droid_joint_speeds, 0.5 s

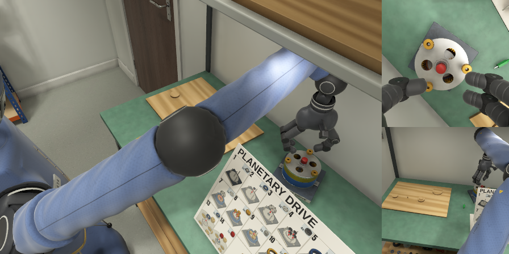R joints 138 25 -144 68 -82 48 -27, 888 -403 145, 0 0 -100, -80 60 0, 53, tips 0 -38 162, 15 38 165, -15 37 165. Torso joints 341. Base. Camera 293 -747 844, 34 62 -71, 87 -49 -2

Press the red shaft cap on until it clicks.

[0.05, -0.18, 0.03, 0.10, 0.13, 0.11, 0.31, 0.65, 0.000, 0.000, 0.000, 0.000, 0.000, 0.000, 0.000, 0.000, 0.000, 0.000, 0.000, 0.000, 0.000]
